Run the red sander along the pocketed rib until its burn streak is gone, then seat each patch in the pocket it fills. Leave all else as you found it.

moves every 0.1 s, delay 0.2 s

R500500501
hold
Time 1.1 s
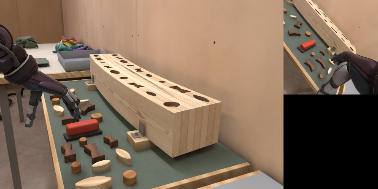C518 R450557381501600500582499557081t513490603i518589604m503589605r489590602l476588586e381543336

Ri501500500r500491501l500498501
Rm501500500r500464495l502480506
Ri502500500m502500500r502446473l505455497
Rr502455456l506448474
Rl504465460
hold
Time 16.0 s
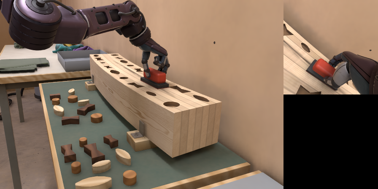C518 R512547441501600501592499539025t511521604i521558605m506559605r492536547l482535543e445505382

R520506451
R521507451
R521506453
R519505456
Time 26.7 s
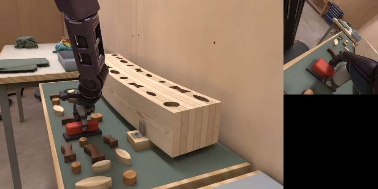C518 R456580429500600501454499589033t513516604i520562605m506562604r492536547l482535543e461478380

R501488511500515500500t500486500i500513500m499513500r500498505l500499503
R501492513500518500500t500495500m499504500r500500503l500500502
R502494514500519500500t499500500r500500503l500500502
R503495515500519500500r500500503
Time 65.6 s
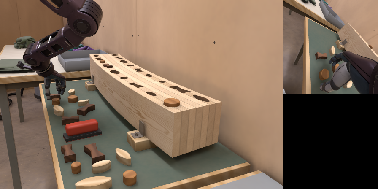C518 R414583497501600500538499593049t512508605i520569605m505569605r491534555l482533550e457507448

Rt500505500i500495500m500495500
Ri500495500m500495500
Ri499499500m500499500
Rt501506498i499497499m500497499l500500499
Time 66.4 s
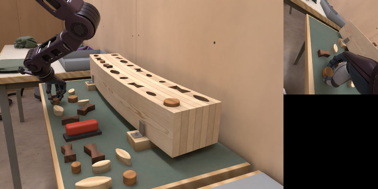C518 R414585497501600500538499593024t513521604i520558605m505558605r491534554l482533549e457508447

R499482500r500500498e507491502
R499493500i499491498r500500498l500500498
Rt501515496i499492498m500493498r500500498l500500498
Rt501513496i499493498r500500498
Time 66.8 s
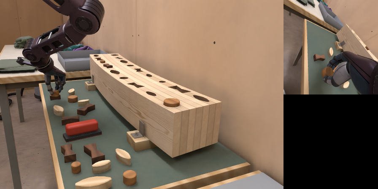C518 R414577497501600500538499593023t512522604i520557605m506558605r491534552l482534547e459504448

R500498501t501511498i499494499m499495499r500500498l500500498
R501487501t501510498i499495499r500501498
R504475502500501500500r500501498l500501498
R511465505500502500500t501509498m500496499e516478500
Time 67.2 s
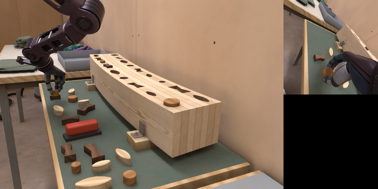C518 R415576497501600500538499593024t512521604i520557605m505558605r492534549l482534545e460503448

R519460508500503500500t501507498i499496499m500497499r500501499e519471500
R529459511500503500500t501506499i499497499e522465495
R536462513499504500500t501505499r500501500l500500501e522463491
R540469513499504500500t501508498i500496499r500500501e520464488
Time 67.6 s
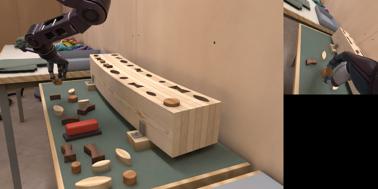C518 R421561499501600500540499591024t512521604i520557605m505558605r492535548l482535543e468492447

R544473514500504500500t501511498i500495499m500495499e517466486
R546477514500503500500t501514497i499493499m500494498r500500499
R548479515500504500500r500501499l500500499
R550483514500504500500t501512497
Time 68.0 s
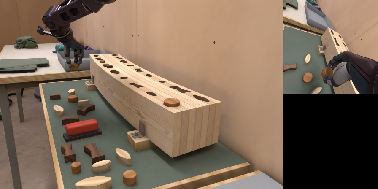C518 R438549504500600500545500589024t513521604i520557605m505558605r492535549l482535544e475478441

R550488513500504499500t501509498i499495499m500496499l500501499e506480489
R550491513500504499500t501506499i500496499m500497499e505481492
R550493514500504499500t500505499i500497499m501498499l501500500e503484497
R550497515500504500500t500503499i500498499m501499499r500499501l501499502
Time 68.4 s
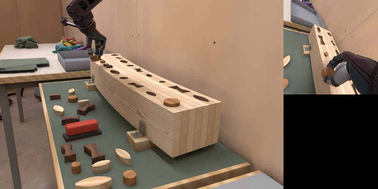C518 R460543509501600500550500586024t512521605i520557606m505558605r492536547l481535543e478469437

R548503514500503500500t500503499r500499502
R543508512500503499500t500504499r500499503l500499503
R534511509501503499500t501508498i499496499m500496499
R521513506t502514496i499493498m499494498r499500500l500500501
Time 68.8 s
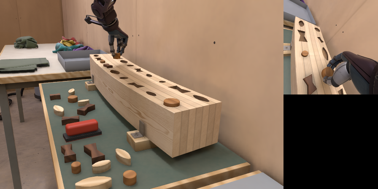C518 R481542515500600500554500584025t512520604i520557605m506558605r492535549l482534545e478467438

R510512504500501499500t502518495i499491498m499492498r500500498l500501498
R503509501
R500505500r500501498
Rm500492497l500500499
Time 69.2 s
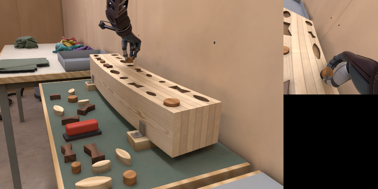C518 R489548517501600500557500583023t512522604i520557605m505558605r492535549l482535544e477470441

R498500500t502515496r500501499
Rt501514497i498492498m500493498l500500499
Rt501513497i498493498m500494498r500500499
Rt501512497m500495498
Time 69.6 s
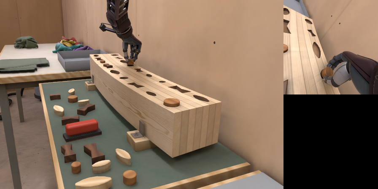C518 R489549517501600500557500582023t513521604i520557605m505557605r492536548l481535543e477470441

Rt501511498i499495499m500496499
Rt501509498
R498499499
Rt501508498i500496499m500496499
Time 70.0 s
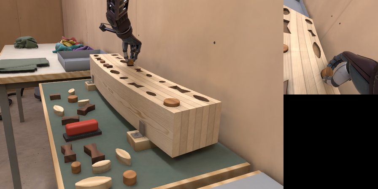C518 R489549517501600500557500582024t512521604i519557605m505557605r492536547l481535543e477470441

Rt501507499m500497499
Rt500506499r500500501
Rl501500501
R499500500501500500500t500507498
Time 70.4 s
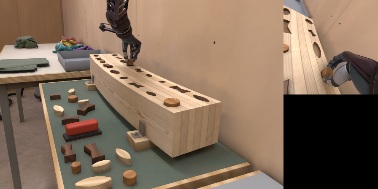C518 R489548517501600500557500582024t512520605i520557605m505558605r492536547l481535543e477470441

R500502500502500499500
R500503500502500499500
R500505500t501509498i499495499m500496499
R499506500t502514497i499493498m500494498
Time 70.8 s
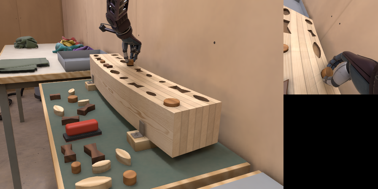C518 R489549517502600502557498582024t512520604i520557605m505558605r492536548l482535544e477471440

R498507501t502516496i499492498m500493497r500500499l500500499
R499506500e499502503
Re500499502
R500501500t501514496m500494498
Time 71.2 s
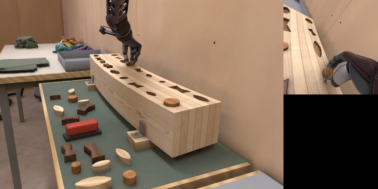C518 R489552517502600502556497583023t513521604i520557605m505557605r492536547l482535543e476473441

Rt501513497i499493498
R499501500500500499500m500495498
hold
Rm500495499
